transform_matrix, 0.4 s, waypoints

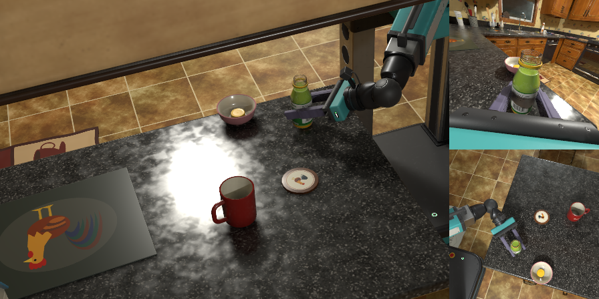R 291 -554 47, -59 -71 -38, -77 64 0, 55. Camera 1823 -1026 1283, -75 13 -65, 26 96 -11
matrix: -0.241 -0.767 -0.595 0.291 -0.290 0.642 -0.710 -0.554 0.926 0.001 -0.377 0.047; gripper: 0.055

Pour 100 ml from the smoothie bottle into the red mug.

matrix: -0.242 -0.766 -0.595 0.291 -0.291 0.642 -0.709 -0.555 0.926 0.002 -0.378 0.049; gripper: 0.050
